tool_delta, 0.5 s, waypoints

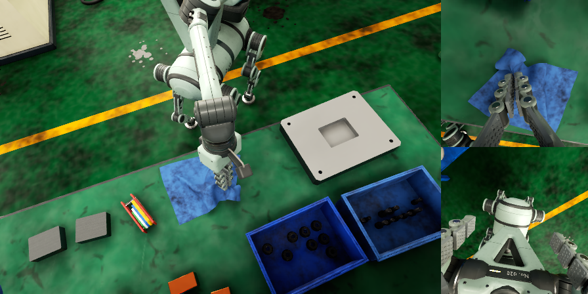R -270 457 766, 0 100 0, -89 0 45, 116. L -49 624 224, -1 98 -18, -65 -15 -75, 2. Camera 1544, -8 89 46, 100 9 0

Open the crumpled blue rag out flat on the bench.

R500500500 L500500492500500500503
